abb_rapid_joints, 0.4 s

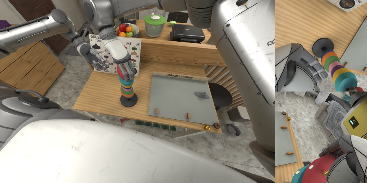R joints 120 -1 -104 61 -37 105 20, 411 183 322, 0 -2 -100, -62 -79 2, 104, tips 8 -15 130, 25 104 136, 7 114 134, -10 110 132. L joints 22 88 -18 116 137 -81 99, 431 315 300, -35 -93 -10, -7 -8 99, 27, tips 14 -24 135, 25 -68 137, 7 -66 137, -11 -43 72. Torso joints 813. Base. Camera 120 26 656, 49 16 -86, 31 -95 0
T_ROB_R: MoveAbsJ [119.9,-0.7,-103.8,60.6,-36.7,104.9,20.1], vmax, fine, tool0;
T_ROB_R: g_MoveTo 103.7;
T_ROB_R: Set_thumb [8.2,-15.0,129.9];
T_ROB_R: Set_index [25.5,104.4,135.9];
T_ROB_R: Set_middle [7.2,113.8,134.5];
T_ROB_R: Set_ring [-10.4,109.7,131.5];
T_ROB_L: MoveAbsJ [21.6,88.4,-17.8,116.4,136.6,-81.1,99.0], vmax, fine, tool0;
T_ROB_L: g_MoveTo 26.8;
T_ROB_L: Set_thumb [14.1,-23.8,134.7];
T_ROB_L: Set_index [24.9,-67.6,136.6];
T_ROB_L: Set_middle [6.5,-66.1,136.7];
T_ROB_L: Set_ring [-10.7,-43.4,71.6];
Set_torso [813.0];
Set_base [0.0,0.0,0.0];

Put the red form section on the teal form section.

T_ROB_R: MoveAbsJ [118.4,-2.0,-105.9,60.6,-37.0,102.4,19.6], vmax, fine, tool0;
T_ROB_R: g_MoveTo 93.2;
T_ROB_R: Set_thumb [4.2,-8.4,130.9];
T_ROB_R: Set_index [22.8,99.8,136.2];
T_ROB_R: Set_middle [8.0,101.7,135.5];
T_ROB_R: Set_ring [-9.5,108.0,131.8];
T_ROB_L: MoveAbsJ [21.7,88.5,-17.7,116.4,136.7,-81.1,99.0], vmax, fine, tool0;
T_ROB_L: g_MoveTo 26.9;
T_ROB_L: Set_thumb [13.8,-24.0,134.7];
T_ROB_L: Set_index [24.9,-67.1,136.6];
T_ROB_L: Set_middle [6.5,-65.9,136.6];
T_ROB_L: Set_ring [-11.2,-43.4,71.5];
Set_torso [811.9];
Set_base [0.1,-0.1,0.0];
